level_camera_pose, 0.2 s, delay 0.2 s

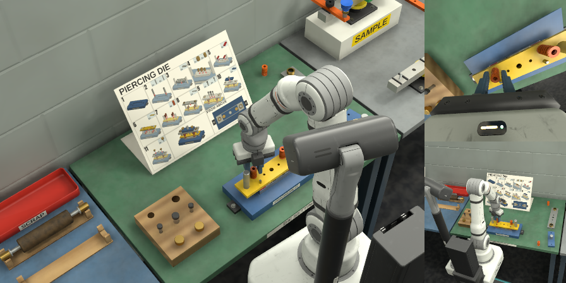R 53 1459 1119, 0 100 1, 96 0 27, 27. Base. Camera 1556, -4 76 65, 100 5 0
R513865530500600501596500527027 B500500500

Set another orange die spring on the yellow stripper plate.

R514858534
